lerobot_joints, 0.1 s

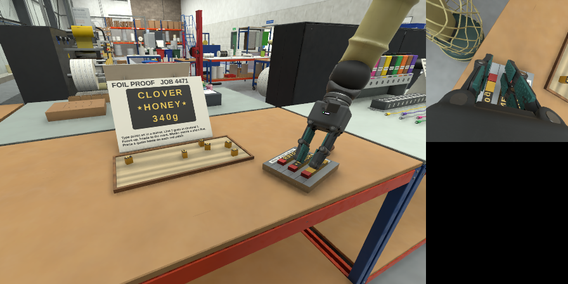R joints 150 35 -25 132 24 -29 27, 439 -371 944, -2 54 -84, 100 4 0, 28. Torso joints 707. Base. Camera 225 105 1210, 72 -55 -43, -61 -80 0
{"j1.pos": 149.7, "j2.pos": 34.8, "j3.pos": -24.8, "j4.pos": 131.6, "j5.pos": 23.7, "j6.pos": -29.1, "j7.pos": 27.4, "grip.pos": 25, "t1.pos": 707.2, "forward.pos": 0.0, "left.pos": 0.0, "turn_left.pos": 0.0}

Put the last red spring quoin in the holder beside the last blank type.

{"j1.pos": 150.1, "j2.pos": 34.4, "j3.pos": -24.9, "j4.pos": 131.6, "j5.pos": 23.7, "j6.pos": -29.6, "j7.pos": 27.6, "grip.pos": 25, "t1.pos": 707.4, "forward.pos": 0.0, "left.pos": 0.0, "turn_left.pos": 0.0}
